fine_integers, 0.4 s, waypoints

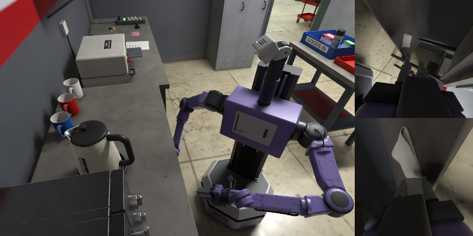R 348 -502 349, 77 -30 -57, -53 21 -82, 40. L 468 -93 673, 7 -86 -50, 4 -50 86, 24. Camera 977 100 1613, -63 -41 -66, -55 84 0
34820,-50226,34920,-13485,19804,-10411,4035,46811,-9286,67270,20959,819,517,2402

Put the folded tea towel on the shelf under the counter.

29501,-48306,42763,-13879,20406,-9757,5633,46830,-9275,67352,21031,781,459,2402
